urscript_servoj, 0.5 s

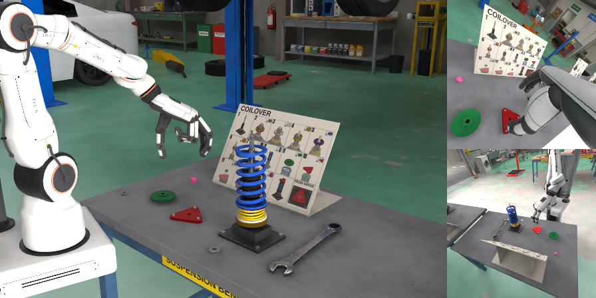R joints -30 -15 132 -58 54 63, 482 134 913, 2 -2 -100, 93 -37 2, 100, tips 22 6 177, 33 128 178, 9 127 178, -14 57 94, -30 55 84. Torso joints 380. Camera -114 -1214 1391, 46 83 -31, 87 -49 -2
servoj([-0.5321, -0.2550, 2.2953, -1.0045, 0.9510, 1.1033])
rq_move(67)
set_thumb([0.022, 0.006, 0.177])
set_index([0.033, 0.128, 0.178])
set_middle([0.009, 0.127, 0.178])
set_ring([-0.014, 0.057, 0.094])
set_little([-0.030, 0.055, 0.084])
set_torso([0.380])

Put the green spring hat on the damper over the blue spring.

servoj([-0.7983, 0.0272, 2.2829, -1.1658, 0.9995, 1.6457])
